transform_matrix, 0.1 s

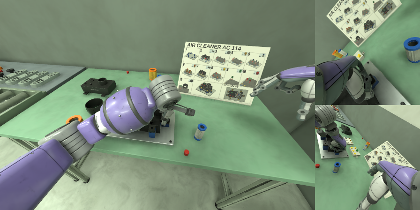R 438 -349 1052, -1 0 -100, 90 43 -1, 96, tips 15 -12 123, 23 106 124, 6 106 125, -10 41 66. L 512 -33 894, -5 17 -98, -94 32 10, 9, tips 18 -30 107, 18 -63 108, 6 -45 62, -10 -42 56. Base. Head 0 41. Camera 186 0 1267, 75 0 -66, 0 -100 0
right matrix: -0.433 0.901 -0.005 0.438 0.901 0.433 -0.002 -0.349 0.000 -0.006 -1.000 1.052; gripper: 0.096; thumb: 0.015 -0.012 0.123; index: 0.023 0.106 0.124; middle: 0.006 0.106 0.125; ring: -0.010 0.041 0.066
left matrix: -0.332 -0.942 -0.049 0.512 -0.932 0.320 0.169 -0.033 -0.144 0.102 -0.984 0.894; gripper: 0.009; thumb: 0.018 -0.030 0.107; index: 0.018 -0.063 0.108; middle: 0.006 -0.045 0.062; ring: -0.010 -0.042 0.056
base: 0.000 0.000 0.000
head: 0.002 0.720

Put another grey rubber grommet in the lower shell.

right matrix: -0.432 0.902 -0.006 0.438 0.902 0.432 -0.001 -0.349 0.001 -0.006 -1.000 1.052; index: 0.023 0.106 0.125
left matrix: -0.330 -0.943 -0.036 0.513 -0.933 0.320 0.165 -0.033 -0.144 0.088 -0.986 0.893; gripper: 0.000; thumb: 0.018 -0.033 0.104; index: 0.019 -0.056 0.105
